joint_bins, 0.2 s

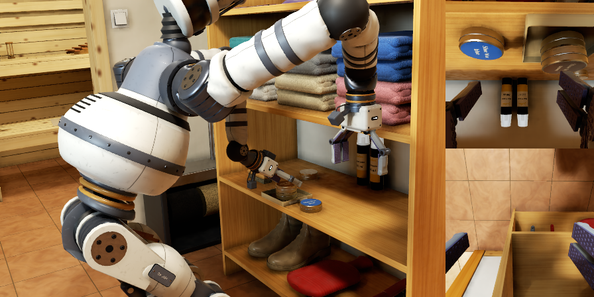R joints 170 51 31 117 -70 -63 45, 397 -282 271, 0 0 -100, 0 100 0, 120. L joints 128 4 9 105 5 62 -11, 538 196 94, 82 2 -58, -2 100 0, 96. Torso joints 309. Camera -393 -1106 617, 46 86 -25, 87 -48 -6

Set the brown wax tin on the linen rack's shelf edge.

128 128 128 128 128 128 128 255 134 142 118 145 117 137 135 205 128
